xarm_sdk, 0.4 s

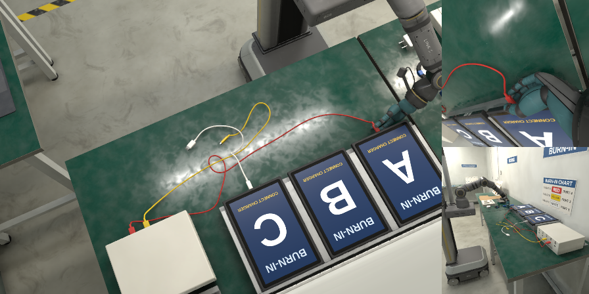R 576 -93 828, 20 -98 -7, 3 8 -100, 17, tips 14 25 104, 22 55 106, 6 55 106. Base. Camera 877 -634 2081, -33 7 -94, 40 91 -7
arm.set_servo_cartesian([575.9, -92.9, 827.7, -93.9, 2.7, -168.3])
arm.set_gripper_position(183)
arm.move_thumb(14.2, 24.9, 104.4)
arm.move_index(21.5, 54.9, 105.7)
arm.move_middle(5.6, 54.9, 105.6)
base.move(0.0, 0.0, 0.0)

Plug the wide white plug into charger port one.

arm.set_servo_cartesian([572.1, -85.6, 829.3, -93.9, 2.8, -168.3])
arm.set_gripper_position(244)
arm.move_thumb(13.2, 21.3, 104.4)
arm.move_index(20.3, 56.8, 105.7)
arm.move_middle(5.5, 57.4, 105.6)
base.move(0.1, 0.0, 0.0)
